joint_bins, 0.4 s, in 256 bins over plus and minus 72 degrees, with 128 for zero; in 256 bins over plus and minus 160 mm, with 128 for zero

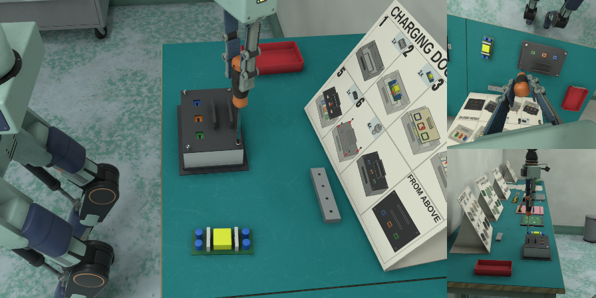R joints 32 24 24 95 -11 63 147, 513 -122 238, 0 -1 -100, -46 89 -1, 31. Torso joints 355. Base. Camera 435 -707 687, 6 67 -74, 100 -8 0

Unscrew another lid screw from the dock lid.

133 130 135 127 124 129 109 0 128 128 128 128
